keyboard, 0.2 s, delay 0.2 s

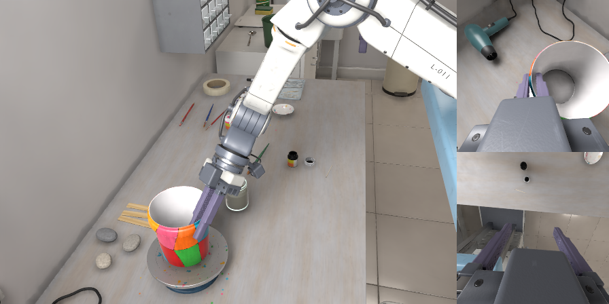R 317 370 989, 0 100 0, 27 0 96, 80. L -98 567 553, -48 77 -42, -64 2 77, 11. Camera 738, -4 57 82, 100 6 0

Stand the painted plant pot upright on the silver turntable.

L> f2 x11
